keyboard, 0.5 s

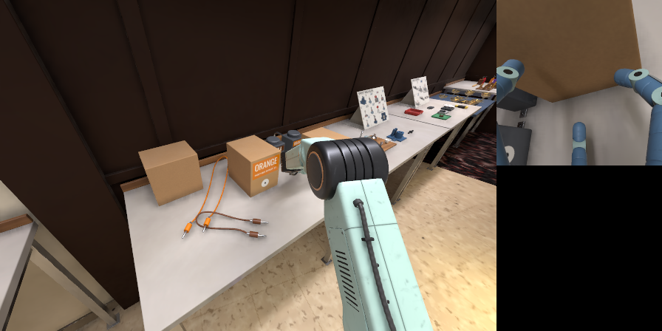R 300 474 731, 57 47 67, 6 80 -60, 101, tips 0 -73 145, 45 26 147, -43 25 147. Base. Camera 564, 0 55 83, 100 0 0

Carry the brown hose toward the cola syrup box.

> a2 r1 s1 x15 thumb 0 18 0 B 0 0 0.1
